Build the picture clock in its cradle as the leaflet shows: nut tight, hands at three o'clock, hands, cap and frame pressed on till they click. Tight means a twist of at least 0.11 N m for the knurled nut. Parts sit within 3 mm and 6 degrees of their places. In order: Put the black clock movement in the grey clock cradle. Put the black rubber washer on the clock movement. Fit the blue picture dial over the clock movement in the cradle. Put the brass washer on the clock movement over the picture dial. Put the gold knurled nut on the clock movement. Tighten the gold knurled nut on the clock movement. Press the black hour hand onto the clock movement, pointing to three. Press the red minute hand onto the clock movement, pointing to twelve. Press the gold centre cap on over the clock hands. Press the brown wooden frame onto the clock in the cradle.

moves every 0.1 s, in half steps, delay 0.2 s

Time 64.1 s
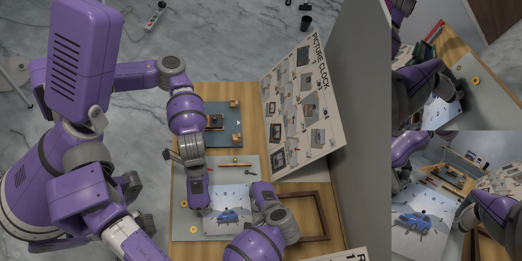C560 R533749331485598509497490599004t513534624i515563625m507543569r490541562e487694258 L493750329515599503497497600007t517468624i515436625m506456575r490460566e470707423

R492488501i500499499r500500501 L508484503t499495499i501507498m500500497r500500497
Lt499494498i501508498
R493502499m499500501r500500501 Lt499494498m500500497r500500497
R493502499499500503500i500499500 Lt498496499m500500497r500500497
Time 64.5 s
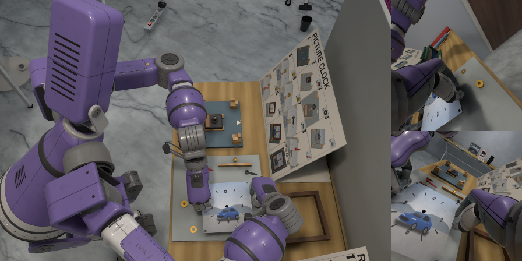C560 R533745331486599501496498600006t513533624i515563626m507544572r490541564e488691260 L493745329515599496497505600006t517468624i516438625m506456574r490460566e469708427

L508500503t498499500m500500497r500500497
R494502500499498503500 Li499500500m500500497r500500497
Lt497502501i499498501m500500497r500499497
Li499497501r500499499
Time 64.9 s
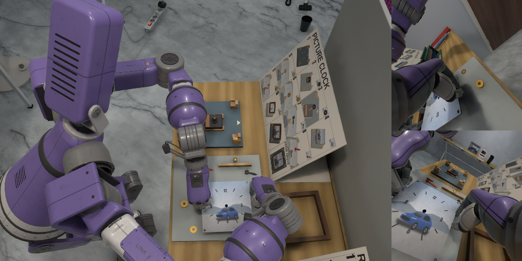C560 R533745331485599501497498600007t513532624i515565626m506544573r490541565e488691260 L493745329515599495497505600000t518463622i517443623m506456570r490460561e469708427

Rm500500501 Lt497504501i499496501m500500499r500499501
Lm500500502r500500502
Li499496501m500500503r500500503
Lt497504501m500500504
Lr500501503
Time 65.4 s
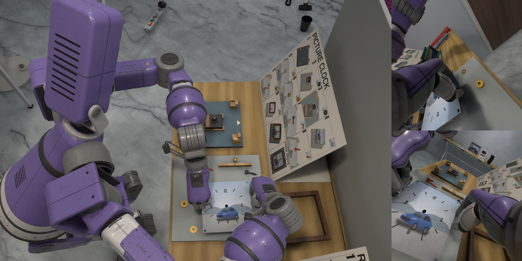C560 R533745331485599501497499600007t513532624i515565626m506544573r490541565e488691260 L493745329515599495497505600001t518465623i516441624m507456568r490459561e469708427

Lm500500502
Li499497501
R494496500 L508496503497498499500m500500501
R493478503494498500500 L509478505492498497500r500500501
R493460509487498499500 L507460512488500496500m500500501
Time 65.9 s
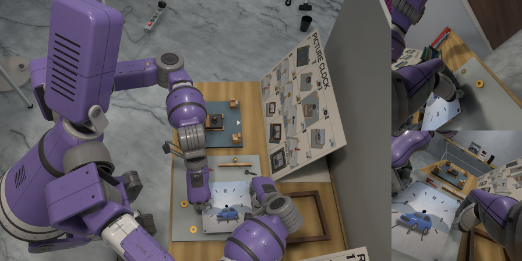C560 R533745331485599501496499600007t512532624i515565626m506543573r490541565e488691260 L493745330515599495497505600003t518466624i516440625m507456572r490460564e469708427

R491456530483500501500 L505456533486500497500e483494544
R489460552485500500500 L503462555486500497500e474498563
R489472567 L500474569490500497500e467502568
R488484570496500502500 L501484575
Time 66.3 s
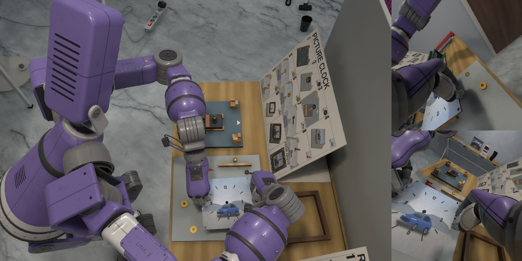C560 R533738333486599494497506600007t512532624i515565626m506543573r490541565e490687262 L493738332516598488497513599003t518466624i516439625m507456572r490460565e467708432

R487492573 L501490577
R487498573 L501496575500500500500
R487500574 L501498577
R487502574500502500500e524488548 L501498577
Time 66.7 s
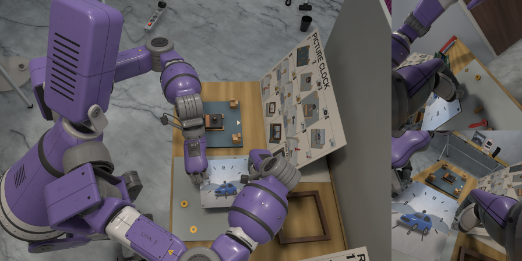C560 R531734348486599490497510599007t512532624i515565626m506543573r490541565e496683271 L492734347517597484498517599003t518466624i516439625m507456573r490460565e460708445

R486502577e524488553 L500500580502500499500
R487500574501500502500e522490554 L500500578501502497500
R488502572e520494554 L501500577
R487502573501500502500e519494557 L502498579500500500500
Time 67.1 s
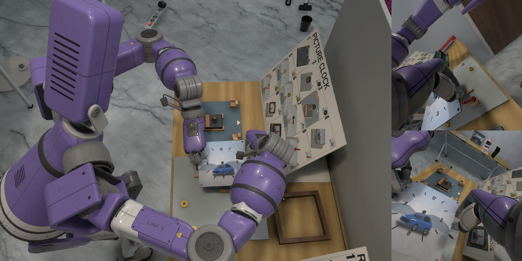C560 R530734364487599490499510599007t512532624i515565626m506543573r490541565e502681282 L490734363516597484499517599003t518466624i516439625m507456573r490460565e450710457

R487502574e517490562 L500498580500500500500
R487500574e514494561 L500498580
R487500574500502500500e513498564 L500502578500500500500
R487500573e510498561 L500500578
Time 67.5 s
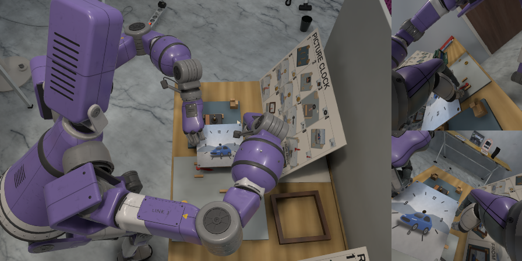C560 R529734379486599490499510599007t512532624i515565626m506543573r490541565e506679294 L489734379516597483500517599004t518466624i516439625m507456573r490460565e439710465

R485502573e508498568 L498502579502500499500
R485502573501500502500e503496566 L499502576502502499500
R486506562 L501502565e467500516
R488504550501500502500 L502500553e472494511
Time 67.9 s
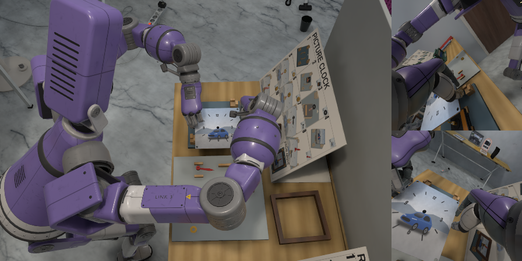C560 R527734394486599490501510599008t512532624i515565626m506544573r490541565e508679308 L488734395516597483501517599004t518467624i516439625m507456573r490460565e429710472

R490504539 L503504540e478494509
R489508531 L502508532
R490512523 L503510523
R491516515 L504512516
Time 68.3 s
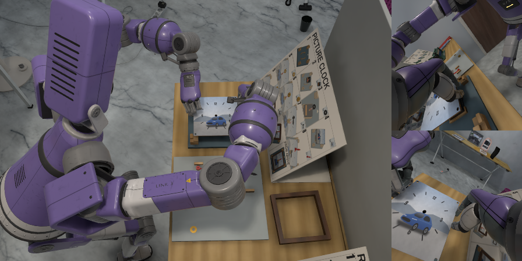C560 R526735405486598490501510599008t512532625i515565626m506544573r490541565e508679318 L487735406516597483502517599004t518467624i516439625m507456573r490460565e422710475

R492514507 L505510507
R493506503
hold
hold
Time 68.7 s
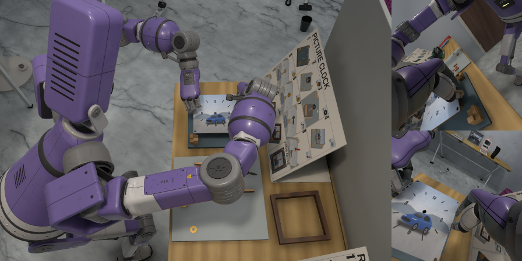C560 R526737409486598490501510599008t513532625i515565626m506544573r490541565e508680321 L486738409515597483502517599004t518467624i516439625m507456573r490460565e420711475

L505498502
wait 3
R492502501496500502500 L505502502497500497500
R490506502494500500500 L503504503494500496500
R490508502493498499500 L503508503492498497500
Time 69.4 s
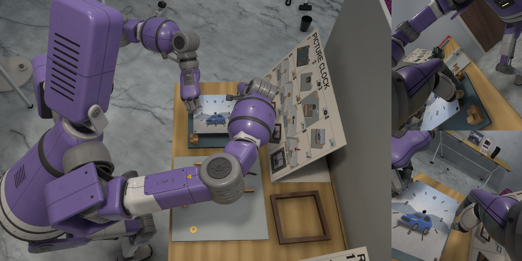C560 R526737409486599490501510599008t513532625i515565626m506544573r490541565e508680321 L486738410515597483502517599004t518467624i516439625m507456573r490460565e420711475

R490510502493498499500 L503510501493498499500
R490522502 L503522501
R492534501 L504532500499500498500
R494528500 L504524500
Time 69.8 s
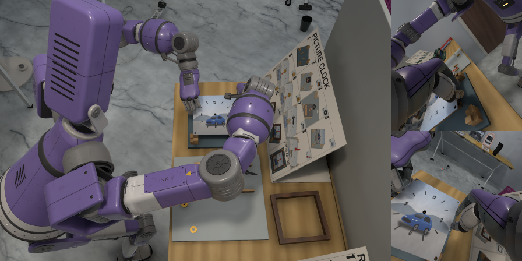C560 R526738409487598486502515599008t513532625i515565626m506544573r490541565e507680323 L486740409516596479502521598005t517467624i516438625m507456573r490460565e418713476

L505510502
L505500502
hold
hold
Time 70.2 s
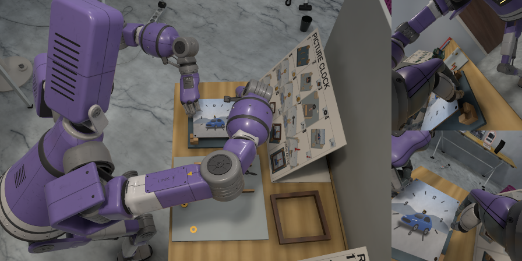C560 R525743409487598485502515599008t514531625i515565626m506544573r490541565e508682324 L486744409517596478503521598005t518468624i516438625m507456573r490460565e417715475

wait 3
R494502500498500501500 L505500502497500499500
R494502500494502502500 L505502502495500498500
R494502500492502501500 L505502502492500497500
R493500499494500500500 L505502502492502497500
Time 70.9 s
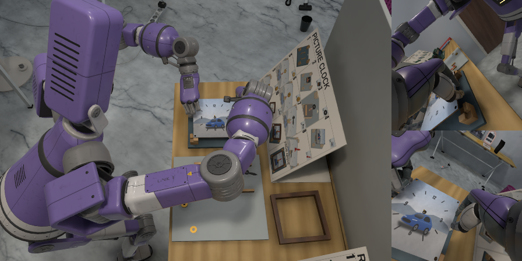C560 R526743409487598485503516599008t514531625i515565626m506544573r490541565e508682324 L486744409517596478503522597005t517467624i516438625m507456573r490460565e417715475

R491500499496500500500
hold
hold
hold
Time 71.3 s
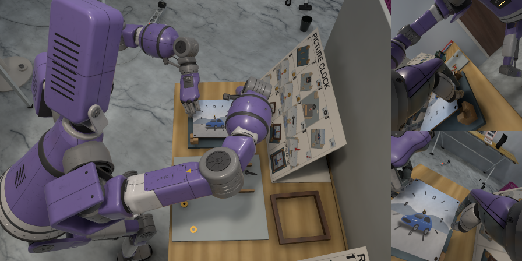C560 R526743408488597481504520598008t513531625i515565626m506544573r490541565e507681325 L486745410517595473505527596005t517467624i516438625m507456573r490460565e416716475

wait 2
R493500503498498501500 L505500502497498499500
R493500505496498502500 L506500504495500498500
R493500505494500500500 L507500506495500498500
R495500504494500500500 L507500506495500498500
